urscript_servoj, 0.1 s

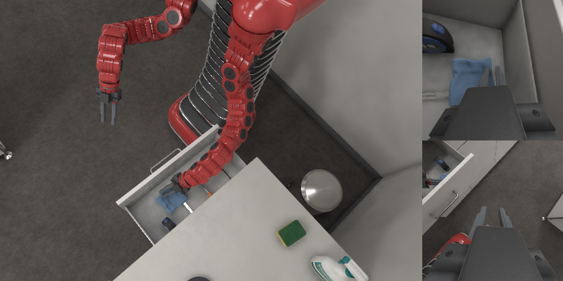R joints -23 13 30 28 71 -35 13, 639 1 277, 46 32 -83, 57 -82 0, 29. L joints 9 5 21 20 68 -22 -11, 635 316 38, 63 -26 -73, 4 -93 36, 12. Torso joints 638. Camera 739 561 1395, -29 -21 -93, -75 66 9
servoj([-0.3935, 0.2326, 0.5192, 0.4944, 1.2325, -0.6103, 0.2189]) # right
rq_move(163) # right
servoj([0.1654, 0.0958, 0.3631, 0.3473, 1.1857, -0.3796, -0.1906]) # left
rq_move(216) # left
set_torso([0.638])

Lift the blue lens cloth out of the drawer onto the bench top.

servoj([0.1617, 0.0740, 0.4145, 0.3774, 1.1628, -0.3601, -0.0629]) # left
